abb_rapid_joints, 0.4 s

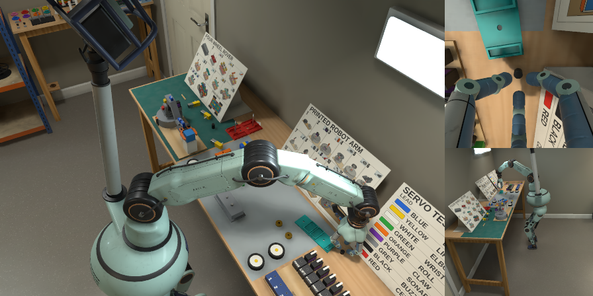R joints 32 52 61 5 60 -4, 534 -348 895, 0 0 -100, 87 -50 0, 22, tips 0 -19 147, 17 10 147, -16 10 146. Torso joints 279. Base. Camera -142 -716 2008, 34 63 -70, 88 -48 -1
MoveAbsJ [32.3,52.2,61.3,4.9,60.1,-4.5], vmax, fine, tool0;
g_MoveTo 22.4;
Set_thumb [0.0,-19.1,146.6];
Set_index [16.8,9.8,146.7];
Set_middle [-16.4,9.6,146.3];
Set_torso [279.1];
Set_base [0.0,0.0,0.0];

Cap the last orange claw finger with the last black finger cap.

MoveAbsJ [32.3,52.8,62.0,4.9,58.7,-4.5], vmax, fine, tool0;
g_MoveTo 22.6;
Set_thumb [0.0,-19.2,146.6];
Set_index [16.9,10.0,146.4];
Set_middle [-16.5,9.7,146.3];
Set_base [0.0,-0.1,0.0];
